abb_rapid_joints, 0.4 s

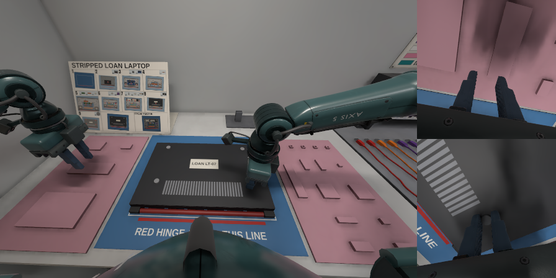R joints 115 40 -116 129 -80 71 11, 333 -135 38, 0 0 -100, 95 -32 0, 14. L joints 107 75 -99 114 -83 95 -55, 391 351 90, 0 0 -100, 100 -7 0, 28. Torso joints 248. Base. Head -2 41. Camera 113 -3 402, 75 -3 -66, -4 -100 0
T_ROB_R: MoveAbsJ [115.3,40.3,-116.1,129.1,-80.3,71.2,11.3], vmax, fine, tool0;
T_ROB_R: g_MoveTo 14.4;
T_ROB_L: MoveAbsJ [107.4,74.8,-99.1,113.5,-82.5,95.3,-55.5], vmax, fine, tool0;
T_ROB_L: g_MoveTo 28.3;
Set_torso [248.1];
Set_base [0.0,0.0,0.0];
Set_head [-2.3,41.2];

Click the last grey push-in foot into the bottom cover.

T_ROB_R: MoveAbsJ [115.2,40.3,-116.1,129.0,-80.4,71.2,11.2], vmax, fine, tool0;
T_ROB_R: g_MoveTo 29.4;
T_ROB_L: MoveAbsJ [107.3,74.7,-99.1,113.5,-82.6,95.2,-55.5], vmax, fine, tool0;
